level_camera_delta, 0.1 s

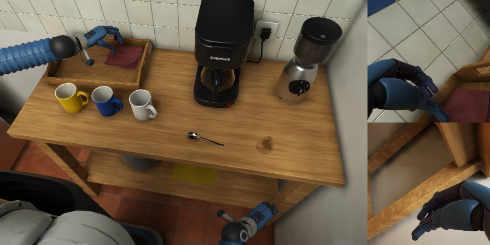R 295 1051 243, 40 91 14, 70 -40 59, 15, tips 15 27 144, 23 56 142, 6 56 142, -11 57 138. L -303 738 872, 40 83 40, -52 56 -65, 39, tips 15 -15 144, 23 -69 142, 6 -68 142, -11 -69 137. Camera 1667, -1 84 55, 100 2 0

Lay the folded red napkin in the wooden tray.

R500500500500500500501t500500500i500500500m500500500 L507502513497485504483t500492500i500510500m500508500r500511500
